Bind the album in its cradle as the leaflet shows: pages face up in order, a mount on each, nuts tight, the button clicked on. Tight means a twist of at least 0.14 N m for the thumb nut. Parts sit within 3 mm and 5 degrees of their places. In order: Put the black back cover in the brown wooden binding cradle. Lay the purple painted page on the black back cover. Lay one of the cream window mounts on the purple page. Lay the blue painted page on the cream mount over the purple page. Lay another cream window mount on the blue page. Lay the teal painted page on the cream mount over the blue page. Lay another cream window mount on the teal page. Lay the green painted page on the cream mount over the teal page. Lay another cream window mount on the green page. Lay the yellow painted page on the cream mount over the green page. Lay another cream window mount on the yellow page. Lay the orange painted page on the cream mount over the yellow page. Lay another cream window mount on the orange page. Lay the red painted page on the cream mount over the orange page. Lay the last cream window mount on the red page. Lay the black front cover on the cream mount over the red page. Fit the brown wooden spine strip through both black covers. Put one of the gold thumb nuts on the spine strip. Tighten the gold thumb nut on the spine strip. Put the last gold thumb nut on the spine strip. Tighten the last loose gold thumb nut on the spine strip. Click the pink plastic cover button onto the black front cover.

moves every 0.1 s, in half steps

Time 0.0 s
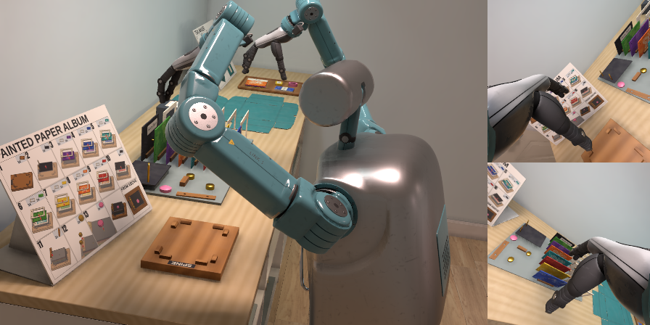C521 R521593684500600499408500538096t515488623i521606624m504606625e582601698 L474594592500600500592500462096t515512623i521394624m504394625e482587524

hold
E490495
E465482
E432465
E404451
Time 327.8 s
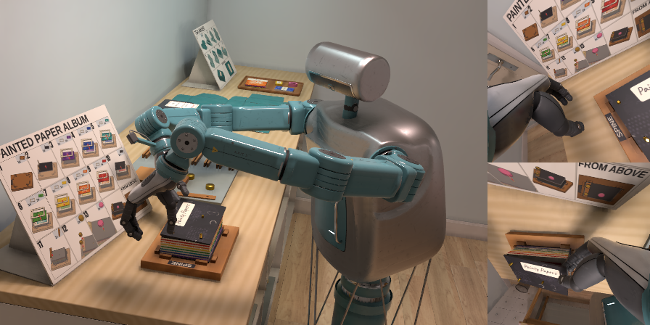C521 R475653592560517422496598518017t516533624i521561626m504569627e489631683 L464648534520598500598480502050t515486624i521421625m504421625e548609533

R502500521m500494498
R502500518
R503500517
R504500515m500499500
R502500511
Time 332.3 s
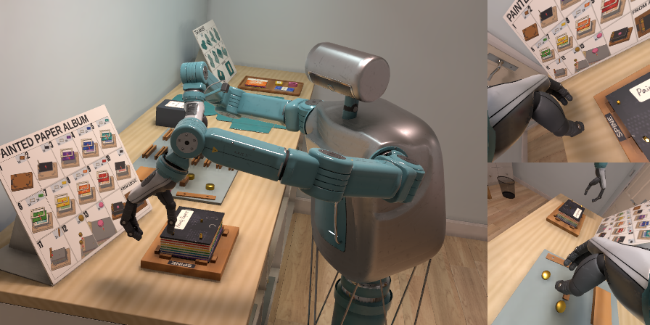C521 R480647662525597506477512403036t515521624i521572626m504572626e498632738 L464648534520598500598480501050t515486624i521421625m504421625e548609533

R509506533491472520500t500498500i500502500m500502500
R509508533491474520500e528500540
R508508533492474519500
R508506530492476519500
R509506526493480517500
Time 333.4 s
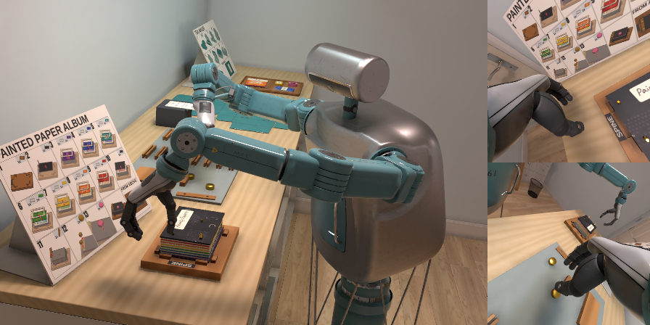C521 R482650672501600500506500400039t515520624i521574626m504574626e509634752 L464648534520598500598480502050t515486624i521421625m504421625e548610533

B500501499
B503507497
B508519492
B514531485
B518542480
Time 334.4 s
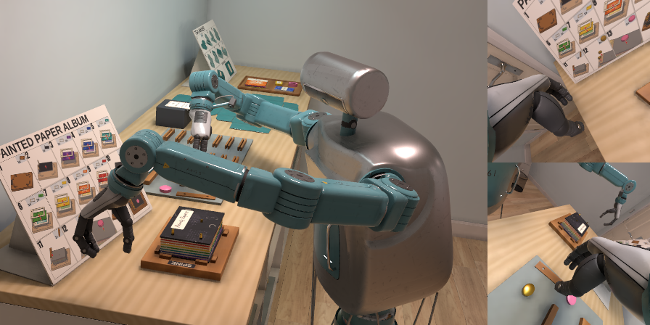C521 R480650648501600500494500400039t515520624i521574626m504574626e517634724 L446648513520598498597480490050t515486624i521421625m504421625e529610502

B515535483
B510524489
B505511495
hold
hold
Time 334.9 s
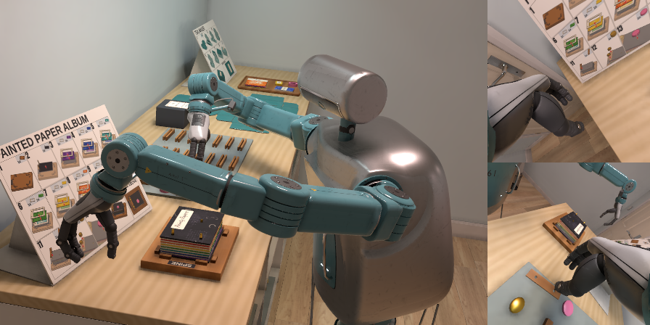C521 R479650641501600500490500400039t515520624i521574626m504574626e518634715 L440648507520598497597480486050t515486624i521421625m504421625e522610493

hold
hold
hold
hold
E496499
E477497
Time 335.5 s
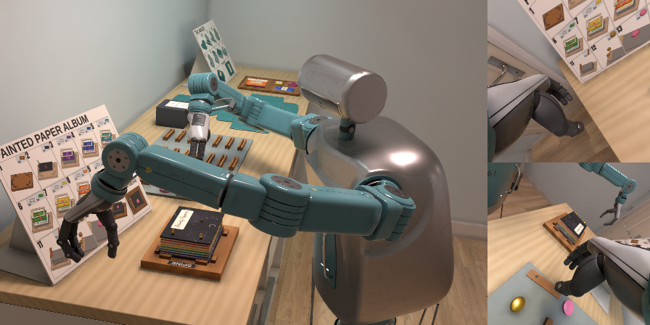C521 R479650641501600500490500400039t515520624i521574626m504574626e518634715 L440648507520598497597480486050t515486624i521421625m504421625e523610493

E447495
E418492
E404491
E411491
E437494
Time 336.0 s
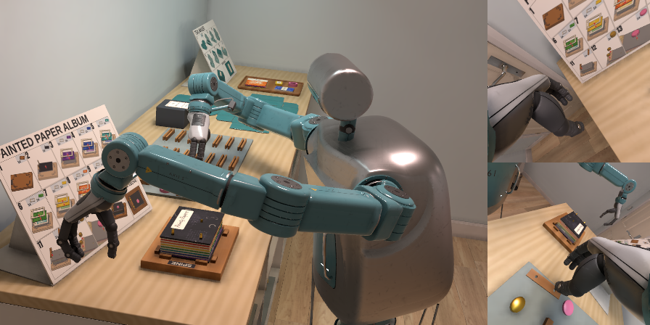C521 R479650641501600500490500400039t515520624i521574626m504574626e518634715 L440648507520598497597480486050t515486624i521421625m504421625e523610493

hold
hold
hold
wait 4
Rt500498500i500503500m500498499
Rt500490501i498512501m500486491
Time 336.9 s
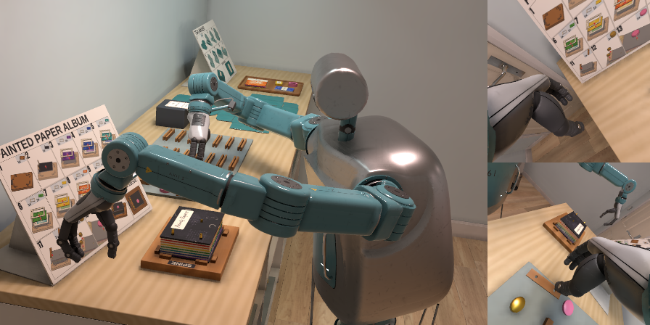C521 R479650641501600500490500400040t515519624i521575626m504573625e518634715 L440648507520598497597480486050t515486624i521421625m504421625e523610493

Rt500479501i496523500m501474475
Rt500473499i495523499m502473457
Rt500477498i496520497m502483462
hold
Rm500499490
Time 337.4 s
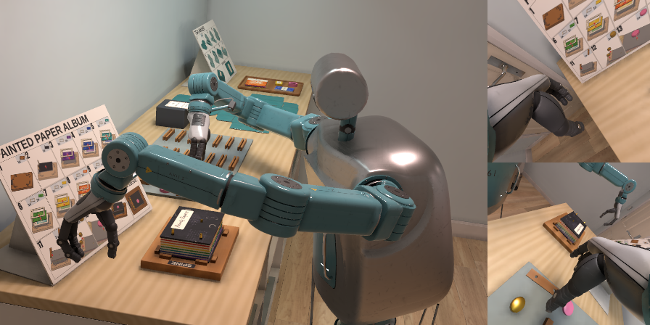C521 R479650641501600500490500400070t515489623i516605624m506543579e518634715 L440648507520598497597480486050t515486624i521421625m504421625e523610493

Rm500500495
Rt500502501i500499500 Lt500499500i500501500m500501500
R500502500i499497501 L504502502500504500500t500496500i500502500
R500506500t500505501i499500500 L508504508502510502500t500499500i500501500
R500512502i499495501 L513504513502518504500t500498500i500501500
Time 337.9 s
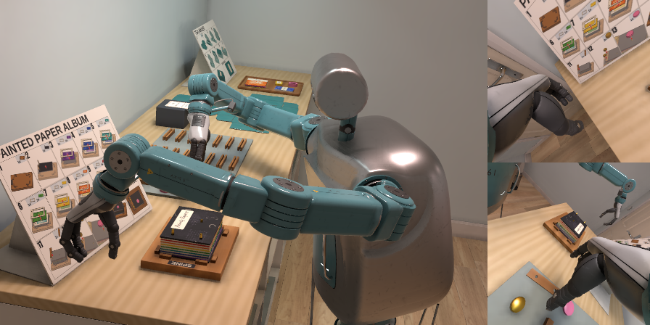C521 R479651641501600500490500400068t515491624i515604624m506543575e519634715 L441648507519598497597480483047t515484624i521422625m504421625e523610492

R500518502t500507500i500491501 L517506517502524506500t501488498i500508499m500504499
R500520502t500510500i500488501 L521508519504526506500t500497500i500503500m500503500
R500518500t500506501i500494501m500500499 L521508519504526504500t500497500i500504500m500504500
R500518502t500501500i501500500 L521510519504528504500t499500501i500503501m500504501
R500520502t500503500i500497499 L521510521504528506500t500498500m500504500
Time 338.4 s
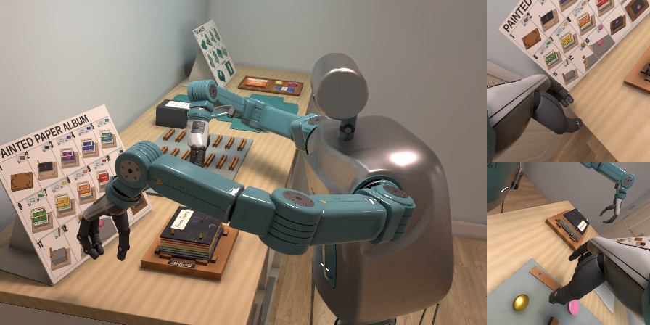C521 R479655641501600500490500400053t515500625i515593626m506543574e520635716 L446650512514599496590486460037t515479624i521427625m504426625e528613485

R500520502t500507495i500491490 L521508519504528506500t500497500i500504500m500505500
R502518502t500511488i500489487 L521510519504528504500m500501500
R500518502t501512483i501489483 L521512519504528504500t501487498i500509498m500504499
R500518500t501509486i502490490 L521512519504528506500t500499500i500503500m500503500
R500520500t501511492i501489495 L521516519504526506500t499498500i500504500m500504500e511512487
